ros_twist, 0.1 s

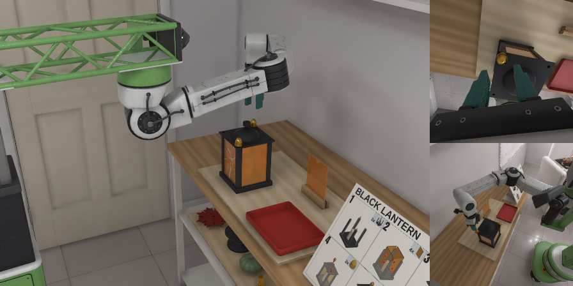R 828 259 291, 0 0 -100, 33 -94 0, 42. Base. Camera -63 -1167 949, 41 80 -44, 89 -46 -1

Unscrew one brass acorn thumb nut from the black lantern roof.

twist: {linear: {x: -0.004, y: -0.008, z: -0.012}, angular: {x: 0.00, y: 0.00, z: 0.00}}
gripper: {position: 0.036}
cmd_vel: {linear: {x: 0.000, y: 0.000}, angular: {z: 0.00}}
